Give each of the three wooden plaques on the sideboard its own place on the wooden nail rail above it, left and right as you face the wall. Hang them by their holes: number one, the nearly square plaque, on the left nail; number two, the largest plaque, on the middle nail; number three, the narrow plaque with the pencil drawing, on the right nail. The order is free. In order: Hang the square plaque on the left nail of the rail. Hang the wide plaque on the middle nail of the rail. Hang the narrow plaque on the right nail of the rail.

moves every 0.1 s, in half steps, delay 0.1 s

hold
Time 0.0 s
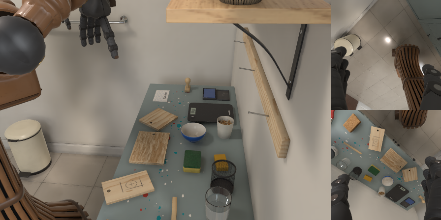C532 R454570444500600500439500579126t500425645i523574647m500574647r477574647e436541366 L367598614500600500561500421126t500576645i523426647m500426647r477426647e297497590

Rt500498499i500503499m500503499r500503499
Rt500490494i500510495m500510495r500510495
Rt500481487i500520489m500520489r500520489
Rt500476482i500521487m500521487r500521487
Rt500480484i500520486m500520486r500520486
hold
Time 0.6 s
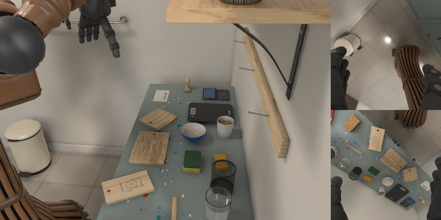C532 R454570444500600500439500579126t500411636i523590638m500590638r477590638e436541366 L367598614500600500561500421126t500576645i523426647m500426647r477426647e297497590

hold
hold
hold
hold
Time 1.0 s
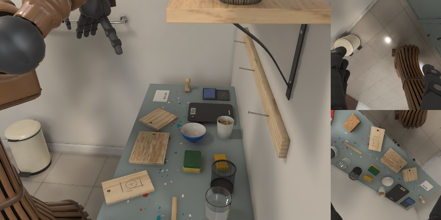C532 R454570444500600500439500579126t500398626i523602629m500602629r477602629e436541366 L367598614500600500561500421126t500576645i523426647m500426647r477426647e297497590

R505506507502498500500
R515518521506492503500
R523530534512488504500
R529540543515486505500
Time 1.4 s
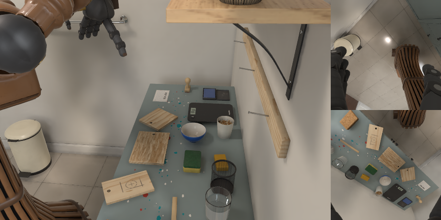C532 R456573448498600504435496576126t500398625i523602629m500602629r477602629e438543367 L367598614500600500561500421126t500576645i523426647m500426647r477426647e297497590

R534552552519482505500
R537562559522480504500e539562519
R536570565526482504500e533560522
R534576566526482504500e526568516
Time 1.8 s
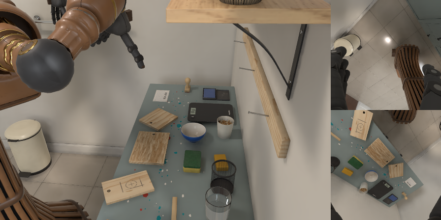C532 R464585459493598517426483566126t500398625i523602629m500602629r477602629e445553370 L367598614500600500561500421126t500576645i523426647m500426647r477426647e297497590

R530580564526482502500
R527582559526486500500
R521582554524488500500
R517576545522490500500
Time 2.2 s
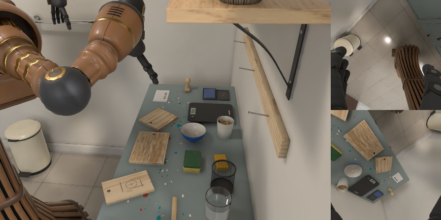C532 R470605474487592536419469550126t500398625i523602629m500602629r477602629e450574375 L367598614500600500561500421126t500576645i523426647m500426647r477426647e297497590

R512566536520494499500
R508556526514496498500 L498498500
R503542519511498498500
R502526512509498497500
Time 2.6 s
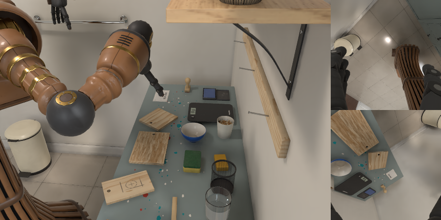C532 R472617480485588546418464543126t500398625i523602629m500602629r477602629e449582376 L367598614500600500561500421126t500576645i523426647m500426647r477426647e297497590

L500500500
R500502502500500500500
hold
hold
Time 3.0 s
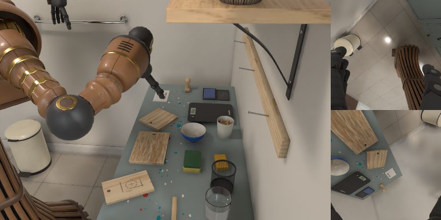C532 R472620481486587548417463542126t500398625i523602629m500602629r477602629e448586376 L367598614500600500561500421126t500576645i523426647m500426647r477426647e297497590

hold
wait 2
R500498498
hold
hold
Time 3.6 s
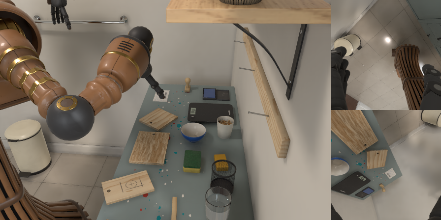C532 R473619481486587547417464542126t500398625i523602629m500602629r477602629e448584376 L367598614500600500561500421126t500576645i523426647m500426647r477426647e297497590

hold
R506510501506498503500
R516526503513496506500
R522540502519494507500
